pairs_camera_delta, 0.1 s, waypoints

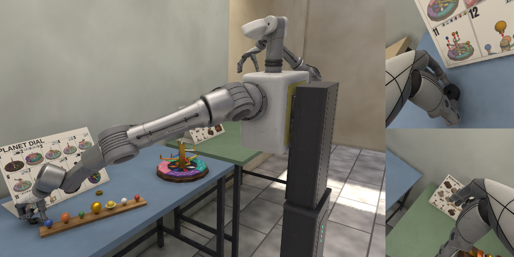R 336 -349 1635, 1 97 26, -80 -14 59, 104, tips 9 -10 133, 25 112 135, 7 113 135, -11 113 131. L -609 357 1040, 0 97 26, 99 4 -12, 17, tips 16 -27 122, 18 -74 123, 7 -47 74, -11 -44 66. Base. Camera 611, -1 -97 -26

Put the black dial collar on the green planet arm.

R: position x=+1 y=+0 z=+0 rotation rx=+0.0 ry=+0.0 rz=+0.1 thumb thumb_x=+0 thumb_y=+0 thumb_z=+0 | L: position x=+1 y=-15 z=-3 rotation rx=+0.2 ry=+0.2 rz=+0.2 grip=-14 thumb thumb_x=+0 thumb_y=-4 thumb_z=-1 index index_x=+1 index_y=+4 index_z=-1 middle middle_x=+0 middle_y=+0 middle_z=-3 ring ring_x=+0 ring_y=+0 ring_z=-3 | base forward=+0 left=-1 turn_left=+0.0
